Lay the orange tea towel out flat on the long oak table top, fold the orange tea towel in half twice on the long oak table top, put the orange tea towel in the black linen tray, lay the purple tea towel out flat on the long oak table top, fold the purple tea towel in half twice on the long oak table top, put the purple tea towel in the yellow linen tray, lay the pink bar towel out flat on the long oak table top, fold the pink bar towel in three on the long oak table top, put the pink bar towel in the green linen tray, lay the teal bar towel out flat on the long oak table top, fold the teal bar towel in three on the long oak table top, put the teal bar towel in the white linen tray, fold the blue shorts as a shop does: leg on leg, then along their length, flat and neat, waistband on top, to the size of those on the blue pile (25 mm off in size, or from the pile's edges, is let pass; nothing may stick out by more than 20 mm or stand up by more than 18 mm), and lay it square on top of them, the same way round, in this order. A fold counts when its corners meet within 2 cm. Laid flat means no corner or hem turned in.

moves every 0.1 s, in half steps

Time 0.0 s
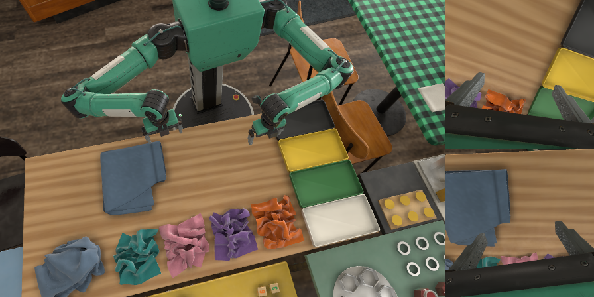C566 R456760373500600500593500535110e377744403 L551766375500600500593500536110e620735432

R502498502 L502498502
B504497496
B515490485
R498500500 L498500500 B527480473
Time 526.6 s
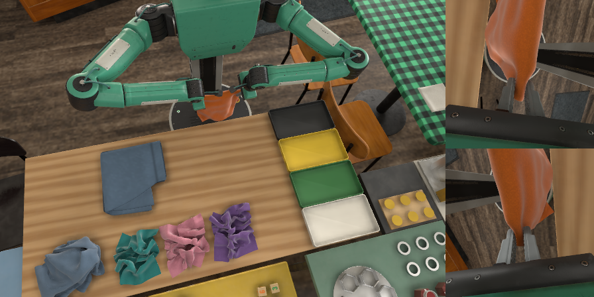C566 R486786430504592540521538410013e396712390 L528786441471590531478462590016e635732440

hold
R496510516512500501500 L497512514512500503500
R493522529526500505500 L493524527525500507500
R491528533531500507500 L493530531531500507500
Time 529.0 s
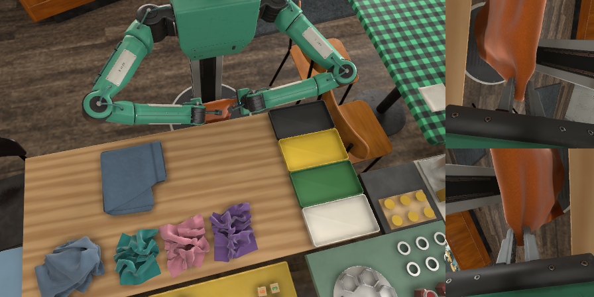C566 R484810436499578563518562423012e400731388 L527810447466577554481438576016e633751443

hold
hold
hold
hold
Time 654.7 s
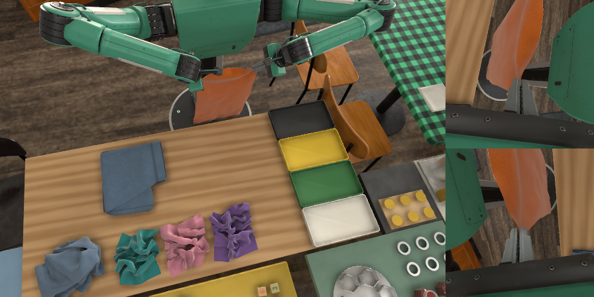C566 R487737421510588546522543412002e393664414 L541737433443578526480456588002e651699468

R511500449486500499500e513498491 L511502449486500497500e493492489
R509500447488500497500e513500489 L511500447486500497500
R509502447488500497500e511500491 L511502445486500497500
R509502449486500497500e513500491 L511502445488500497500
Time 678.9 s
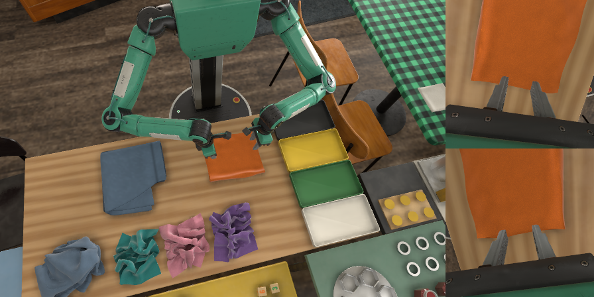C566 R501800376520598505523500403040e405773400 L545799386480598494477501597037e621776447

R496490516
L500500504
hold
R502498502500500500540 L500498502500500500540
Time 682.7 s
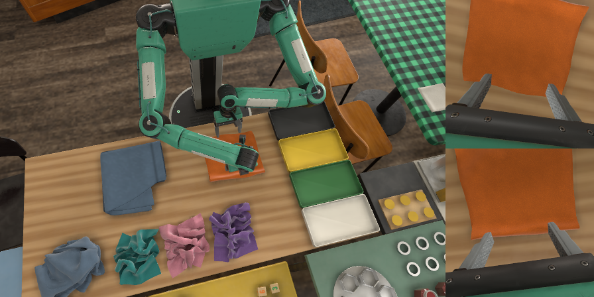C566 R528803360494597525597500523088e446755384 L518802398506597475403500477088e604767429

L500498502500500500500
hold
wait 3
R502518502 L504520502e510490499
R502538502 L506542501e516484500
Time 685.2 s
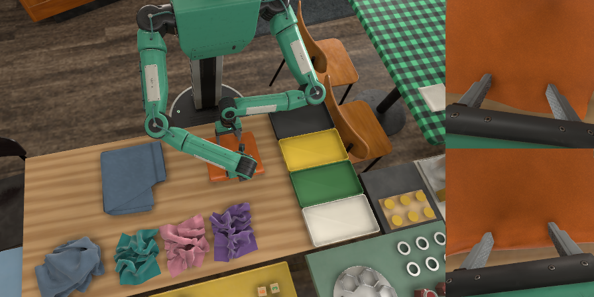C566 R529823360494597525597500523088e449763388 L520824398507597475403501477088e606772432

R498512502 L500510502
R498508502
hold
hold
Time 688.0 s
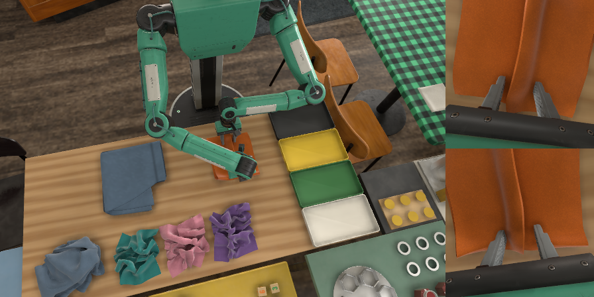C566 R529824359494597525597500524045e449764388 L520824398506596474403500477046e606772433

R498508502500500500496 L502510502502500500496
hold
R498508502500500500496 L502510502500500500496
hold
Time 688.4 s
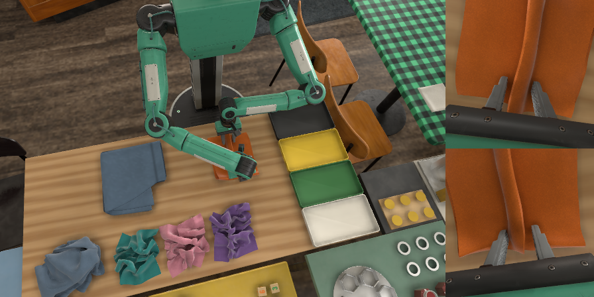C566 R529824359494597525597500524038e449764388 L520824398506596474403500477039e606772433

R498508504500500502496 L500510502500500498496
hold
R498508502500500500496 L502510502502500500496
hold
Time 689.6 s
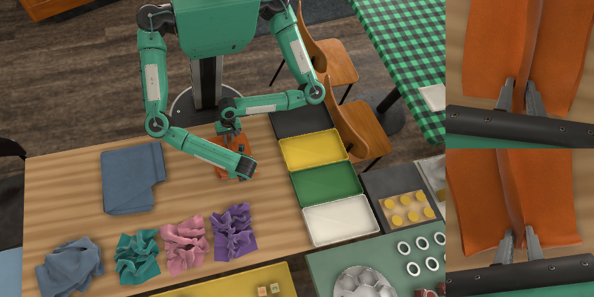C566 R529824359494597525597500523019e449764388 L519824398506596474403500477020e606772432

R500508502500500500496 L502510502502500500496
hold
R498508502500500500496 L502510502500500500496
hold
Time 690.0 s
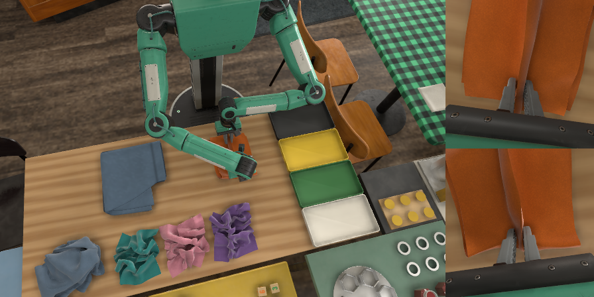C566 R529824359494597525597500524012e449764388 L519824398506597474403500477014e606772433

R498508502500500500497 L502510502500500500496
hold
R498508502500500500497 L502510502502500498497
hold
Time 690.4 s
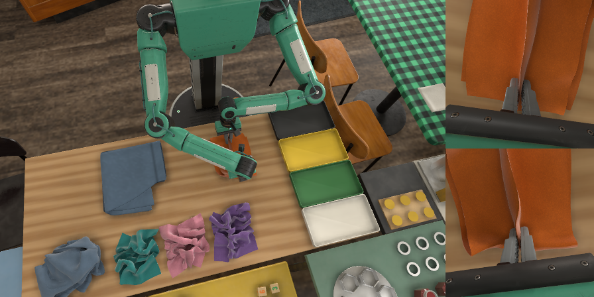C566 R529824359494597524597500524005e449764388 L519824398506597475403500477007e606772432

R498508502500500500497 L502510500500500500497
hold
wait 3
R498508502500500502506 L504510502502500498506
R498508502500500502504 L504510502502500498504
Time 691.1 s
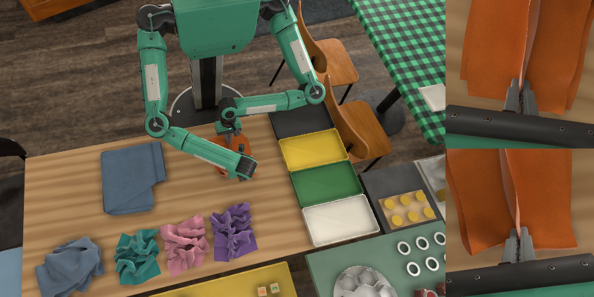C566 R529824360494597524597500524003e449763388 L519824398506597475403500477004e606772433

hold
L502508502500498500500
hold
hold
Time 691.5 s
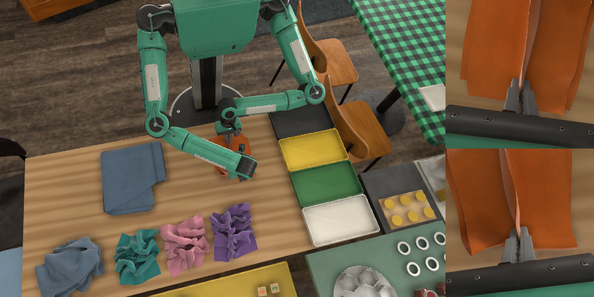C566 R529824359493597524597501524003e449763388 L519824398506597475403500476004e606772433

hold
hold
R498508502500500500540 L502510502500500498540
R498508502500500500540 L502510502500500498540
R498508502500502500540 L502508502502500500540
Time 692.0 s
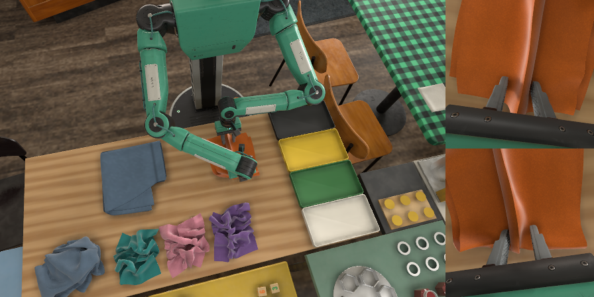C566 R529824359493597524597501524042e449763388 L519824398506596475403500477048e606772432

R498508504500502500540 L502510500502500500540
R498508504500500500540 L502510500500500500537
R500508502500500500521
hold
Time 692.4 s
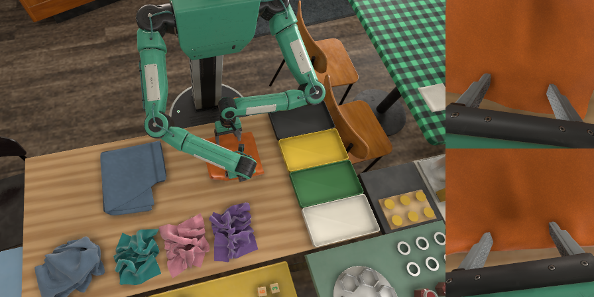C566 R528824359494597524597500523091e449764388 L519824398506597474403500477091e606772433

hold
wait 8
R500498502 L502498502
R500488502 L504488504
R500478502 L502478502
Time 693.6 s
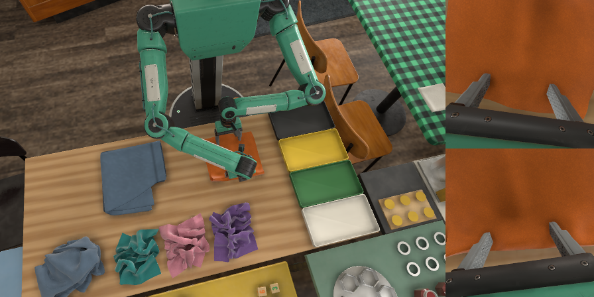C566 R529823359494597525597500523092e449763387 L520823398506597475403500477092e607772432

R498470504 L500470502
R497468506 L498470502
R498468504 L498470502
R500460504 L495458506
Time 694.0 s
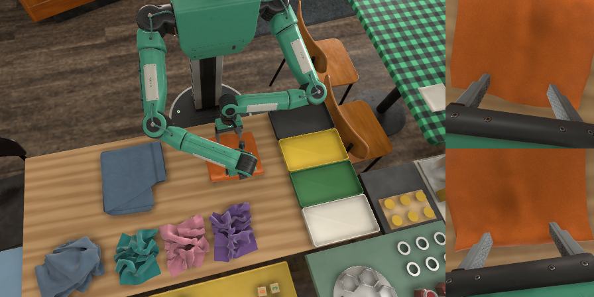C566 R528817360494597524597500523092e447761386 L520817398506597475403500477092e607770431

R499446508 L495442512
R497436510 L495434512e498468482
R497440512 L497438510e500456476
R497462508e499480494 L497464506e502466484
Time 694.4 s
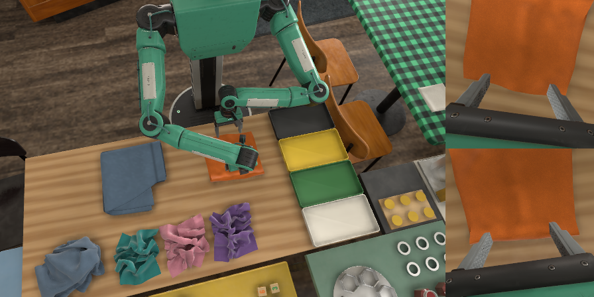C566 R528805361494597524597500523092e446756384 L519804400506597475403500477092e606763427

L500488502
hold
L500500502
hold
hold
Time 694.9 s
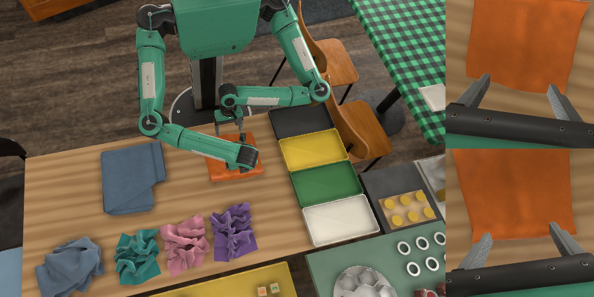C566 R528803361494597524597500523092e445754384 L519803400506597475403500477092e606761426

R488496501498500500493 L508498503502514500493
R478496500 L514498503502530500500
R472494499496500500493 L518498504502536500493
R472496499 L518498504502534498500
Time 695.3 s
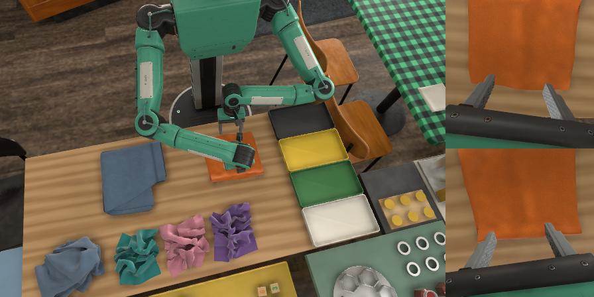C566 R524803361494597523597501523078e441754384 L521803400502597476400500494078e611759428

R470496499496500498493 L518496504502534498493
R472496499496500498500 L516496504502536500500
R472496497496500500493 L520496504502536500493
R476496498496498500500 L520498504502534500500
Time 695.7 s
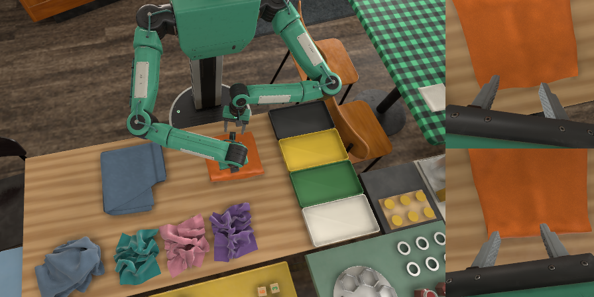C566 R518802360495598520597500523064e435754384 L525802400496597477402501520064e618755431

R474496495496500500493 L518498504502534500493
R472496497496500500500 L516496504504534500500
R470496497496500500493 L516496504504534500493
R472496497496500500500 L518498506502534500500
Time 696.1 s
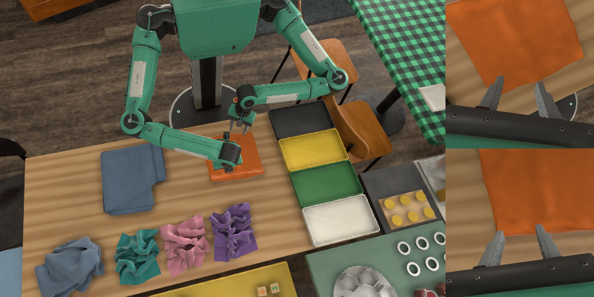C566 R512802359495598517597501523050e429754384 L529802401491598481410500544050e623753434

R474496497496500500500 L518496506502536500500
R474494497496500498500 L518496506502536500500
R472496497496500498500 L518496504502534500500
R474496499496500500500 L518496506502534498500
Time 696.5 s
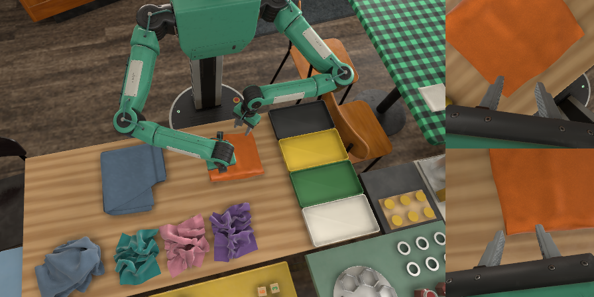C566 R507801358497599514597500523050e422753385 L533801401486598486425499566050e629750438

R477500512496500500503 L515500508502536496503
R479502526496500500500 L513504509503536494500
R481504532494500499495 L511504511501536494495e504484498
R483504532 L509504511501538494500
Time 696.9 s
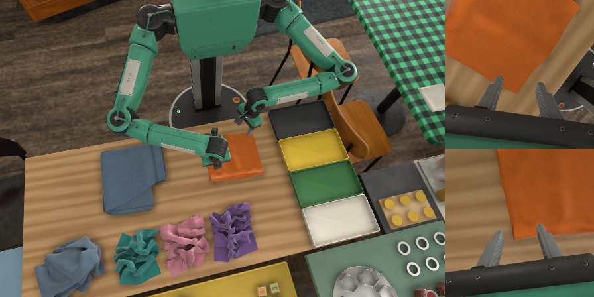C566 R502802362497599510597501523048e416754387 L536802403487599491446500584053e631747439

R483506532496500500500 L509504511501538492500
R483504532496500498500 L509504511501538492505
R483504532496500498500 L509504509501536494500
R483504532496500500500 L511504509501536494500
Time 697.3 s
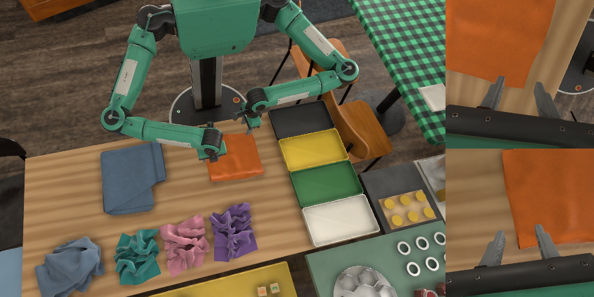C566 R499803369498600507597500523048e410755389 L538803405490599495472502596048e631745438

R483504532496500500500 L511506511503538492500
R485504535496500500500 L513506511503538492500
R483504532496500500500 L511504509501538494500
R483504532496500500500 L513502509501536494500
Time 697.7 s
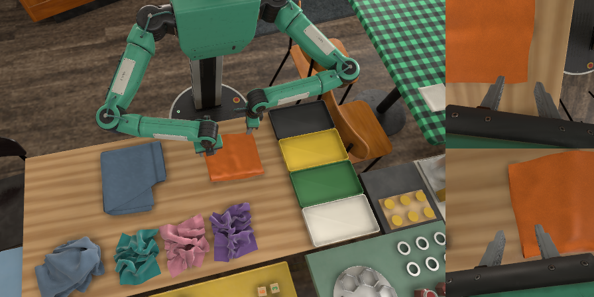C566 R495804376498600504597501523048e405756391 L540804406494600498500502600048e631743438

R483506532496500498500 L511504509501536492500
R483506530494500497500 L511504509501538492500
R483506530 L511504509501538494500
R485506531496500500500 L511504509501538494500
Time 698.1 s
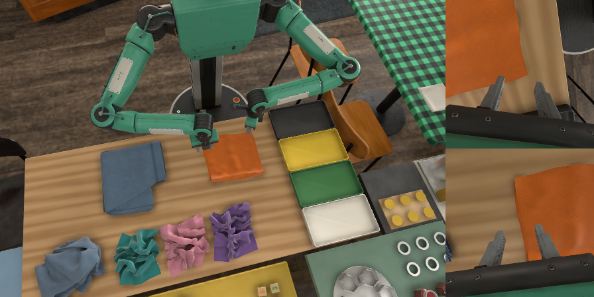C566 R491806382500600501597500523048e400757394 L543805408498600500528501596048e631741438

R493508529 L505508507500536496500
R501512528 L498512504500536498500
R505514529 L494514501500536500500e491496491
R507512529 L492514501500536500500
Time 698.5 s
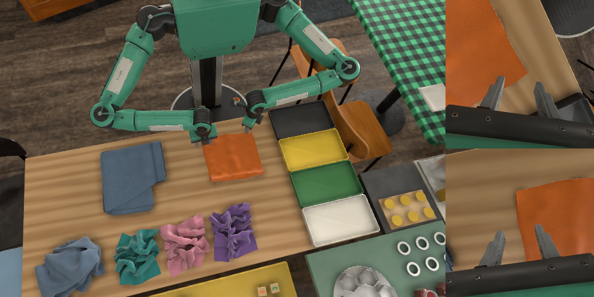C566 R491808388500600499597500523048e399759395 L543808409500600500553500585048e630741437

R507512529 L492512503500536500500
R507514527 L494512503500536500500
R507514527 L494512503500536500500
R507512527 L494514503500536500500
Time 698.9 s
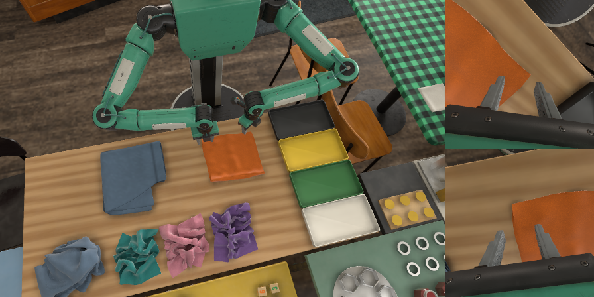C566 R493812393500600499597500523048e400762396 L541811409501600500574499567048e629741435

R507512527 L494514503500536500500
R505514527 L494514503500536500500
R505514527 L494514503500536500500
R505514527 L492512503500536500500
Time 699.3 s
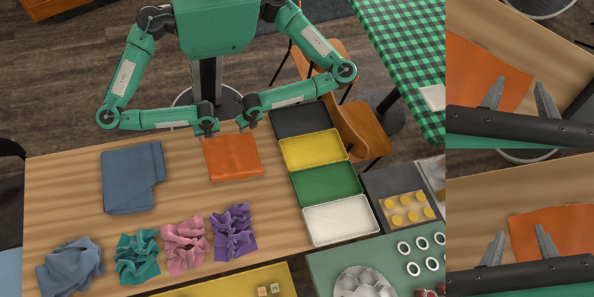C566 R494815399500600499597500523048e401764396 L540815409501600500589499545048e627741434

R505514527 L492512503500536500500
R505512527 L494512501500534500500
L498508502500522500500
R501500506
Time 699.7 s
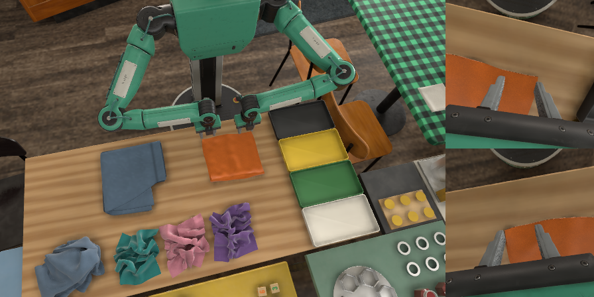C566 R495817403500600499597500523048e403767397 L539817409501600500597499523048e626742433

L500498502
R500500502
hold
hold
R500498502
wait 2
R506512501 L498516500500500502500
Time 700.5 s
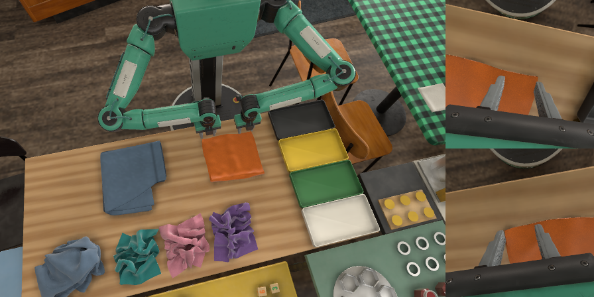C566 R495817403500600500597500523048e403767397 L539817409501600500597499523048e626741433

R510526501 L496532498
R508528501 L498532500
R502520502 L500524500498500500500
R500518502 L500518500
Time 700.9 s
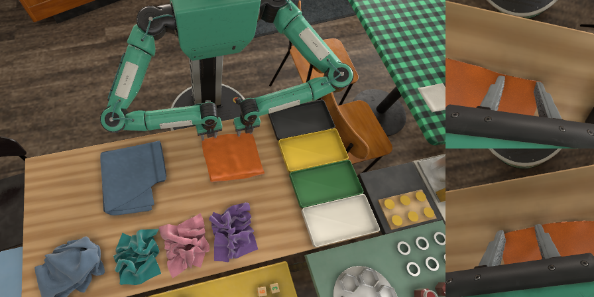C566 R496823403500600500597500523048e404769398 L538823409500600500597500523048e625745433

R498516500 L500516500
L500510500
hold
R500506500
hold
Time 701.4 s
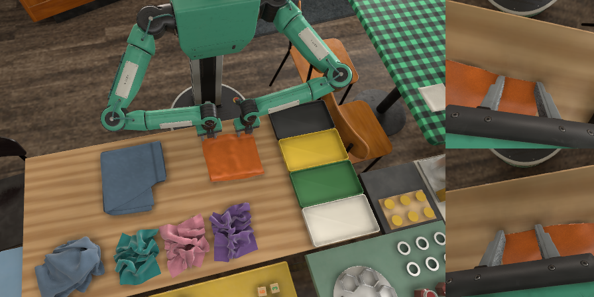C566 R496824403500600499597500523048e404769398 L538824409500600499597500523048e625746433

R500504502500500500497 L500510502500500500497
hold
R500504502502500500497 L500510502502500500497
hold
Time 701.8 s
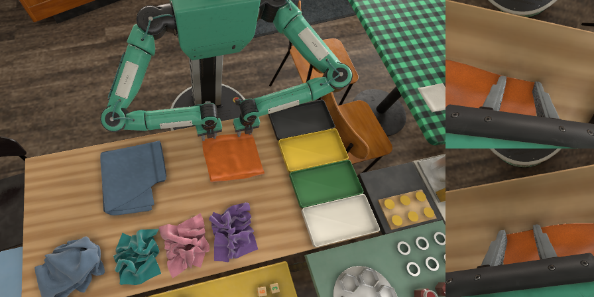C566 R496824403499600499597501523043e404770398 L538824409500600500597500523043e625746433

R500504502500500498497 L502510502500500500497
hold
R500504502502500500497 L502510502500498500497
hold
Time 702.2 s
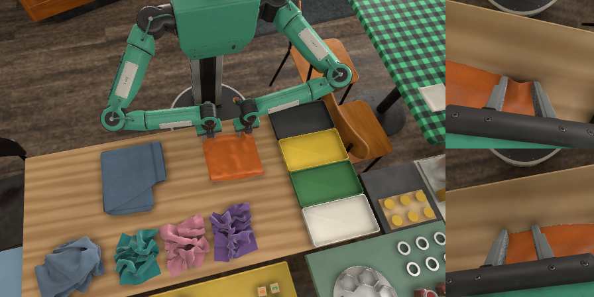C566 R496824403500600499597500523038e404770398 L538824409500600499597500523039e625746433

R500506502500500500497 L504510502502500500497
hold
R500504502502500500497 L502510502500500500497
R500504502502500500500
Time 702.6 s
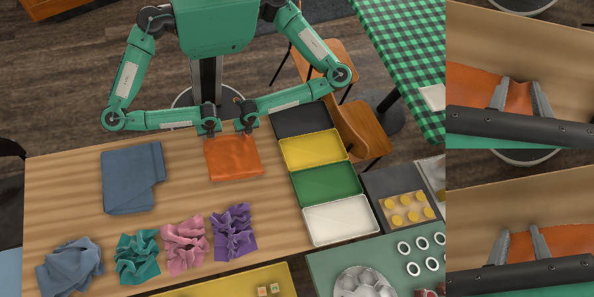C566 R496824403500600499597500523033e404769398 L538824408499600500597501523034e625746433

R500506502500500500497 L504510502500500500497
hold
R500506502502500500497 L502510502500500500497
hold
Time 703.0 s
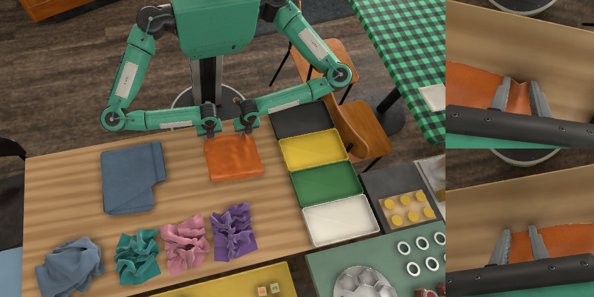C566 R496824403500600499597500523028e404770398 L538824408500600499597501523030e625746433

R500506502502500500497 L504510502502500500497
hold
R500506502500500500497 L502510502500498500497
hold
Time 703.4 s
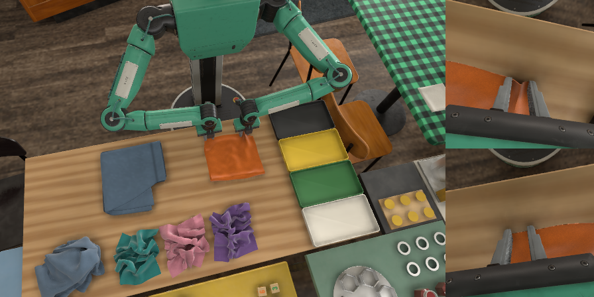C566 R496824403500600499597500523024e404769398 L538824408499600499597501523025e625746433

R500506502500500500497 L502510502500500500497
hold
R498506504502500500497 L504510504502500500497
hold
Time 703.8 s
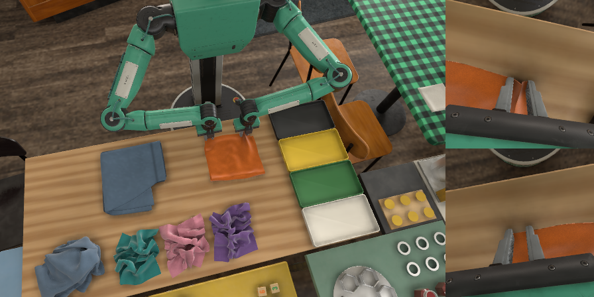C566 R496824403500600499597500523020e404769398 L538824408499600500597501523021e625746433

R500506502502500500497 L502510502500500500497
Re501508506
R500506504500500500497 L502510502500500498497
hold
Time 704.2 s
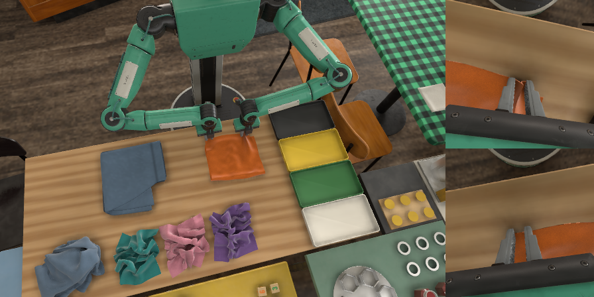C566 R496824403500600499597500523015e404770399 L538824408500600499597500523016e625746433

R500506502502500500497 L504510504502500500497
hold
R500506502500500500497 L504510504500498500497
hold
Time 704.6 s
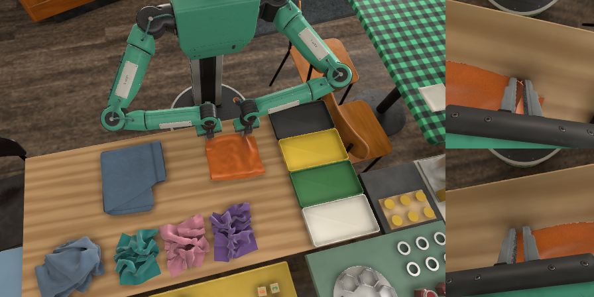C566 R496824403500600499597500523011e403770399 L538824408499600499597501523011e625746433

R500506502502500500497 L504510502502500498497
hold
R500506502500500500497 L502510502500500500497
hold
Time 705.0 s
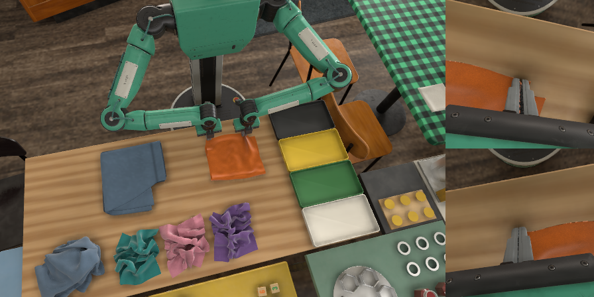C566 R496824403500600499597500523000e403770399 L538824408499600499597501523003e625746433

L504510504
hold
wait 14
L504510504502500498497
hold
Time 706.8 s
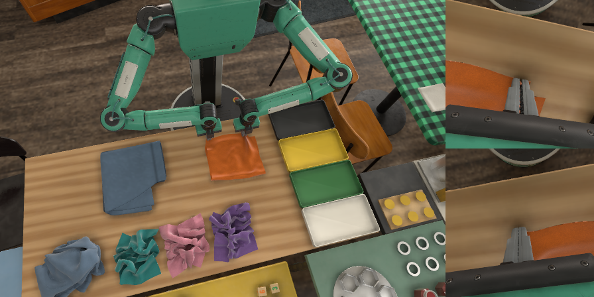C566 R496824403500600499597500523000e403770399 L538824408500600499597501523002e625746433

hold
L504510504500500500504
hold
hold
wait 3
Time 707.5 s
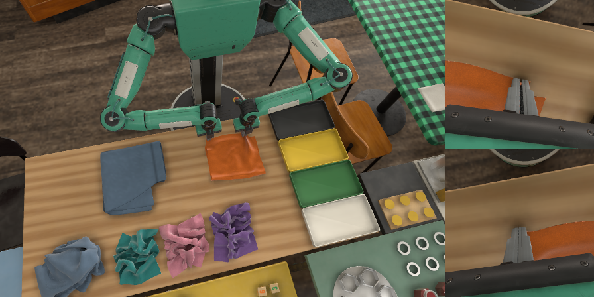C566 R496824403500600499597500523000e403770399 L538824408499600499597501523003e625746433

R500494504
R500484504
R502486502
hold
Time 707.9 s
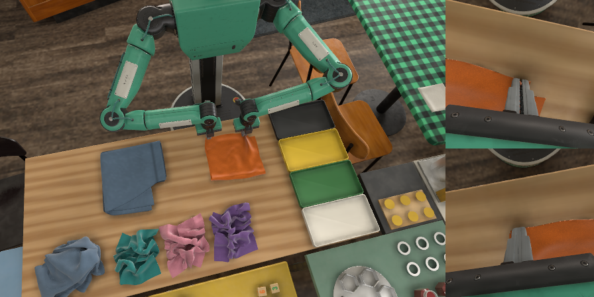C566 R496822403500600499597500523000e403769398 L538824408499600499597501523003e625746433

hold
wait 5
R508486499500500500540
R514472497500500500540
R517466496500500502540
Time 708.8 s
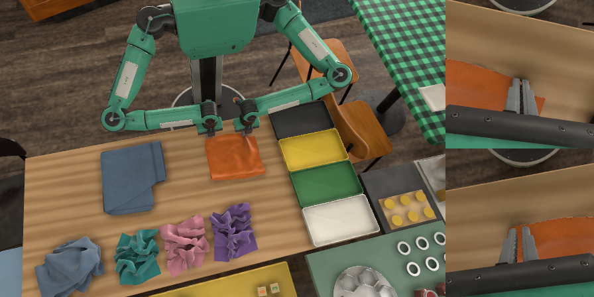C566 R498820403500600499597500523019e405768397 L538824408499600499597501523003e625746433

R515468495500500502536
R508480497500500500500
hold
hold
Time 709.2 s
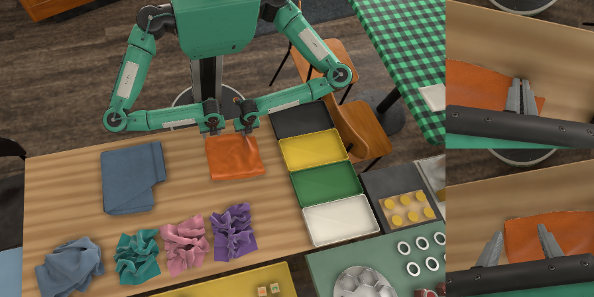C566 R499815402500600499597500523055e407767395 L538824408499600499597501523003e625746433

hold
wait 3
R503504508500500500492 L502506504502498498500
R507508515 L497502506
R508510517 L495498506504500498500
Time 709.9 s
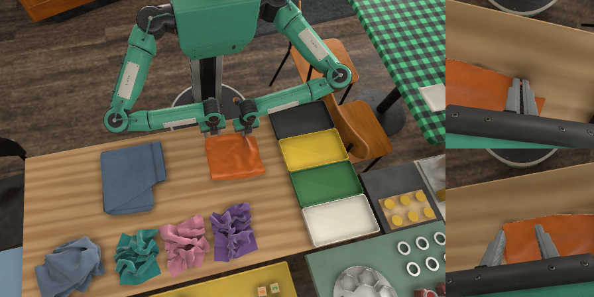C566 R500817404500600500597500523047e408768396 L538824409500600500597500524003e624746433

R506510517 L493494505
R503510510 L490494503
R501512506 L484494500
R500512502 L480496498
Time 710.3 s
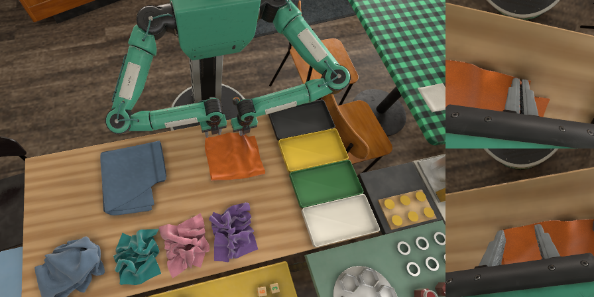C566 R501819405500600500597500523047e409769396 L535823409500600501597499523002e622746431

R500512500 L482498498
R500508500 L490498499
L496498502
hold
hold
